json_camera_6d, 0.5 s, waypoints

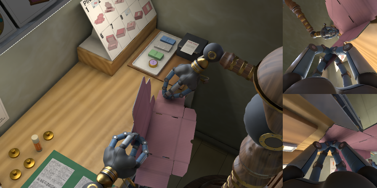R 118 0 1519, -63 60 49, -36 34 -87, 0, tips 0 -7 179, 9 2 180, -1 10 181, -11 1 179. L -10 165 1243, 51 -55 66, -2 76 65, 0, tips 0 11 173, 10 0 171, -4 -5 169, -27 -2 171. Base. Camera 1983, 4 -64 -77
{"right": {"position": [0.118, 0.000, 1.519], "rotation": [0.687, 0.727, -0.005, -0.362, 0.337, -0.869], "gripper": 0.000, "thumb": [0.000, -0.007, 0.179], "index": [0.009, 0.002, 0.180], "middle": [-0.001, 0.010, 0.181], "ring": [-0.011, 0.001, 0.179]}, "left": {"position": [-0.010, 0.165, 1.243], "rotation": [0.860, 0.345, -0.377, -0.023, 0.763, 0.646], "gripper": 0.000, "thumb": [0.000, 0.011, 0.173], "index": [0.010, 0.000, 0.171], "middle": [-0.004, -0.005, 0.169], "ring": [-0.027, -0.002, 0.171]}, "base": [0.000, 0.000, 0.000]}

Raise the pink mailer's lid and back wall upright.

{"right": {"position": [0.118, 0.001, 1.520], "rotation": [0.688, 0.726, -0.006, -0.365, 0.338, -0.867], "gripper": 0.000, "thumb": [0.000, 0.018, 0.162], "index": [-0.027, 0.000, 0.153], "middle": [0.000, -0.027, 0.153], "ring": [0.023, 0.000, 0.154]}, "left": {"position": [0.017, 0.202, 1.260], "rotation": [0.792, 0.583, -0.183, -0.361, 0.688, 0.629], "gripper": 0.008, "thumb": [0.000, 0.014, 0.176], "index": [0.015, 0.000, 0.176], "middle": [0.000, -0.013, 0.176], "ring": [-0.040, 0.000, 0.177]}, "base": [0.000, 0.000, 0.000]}
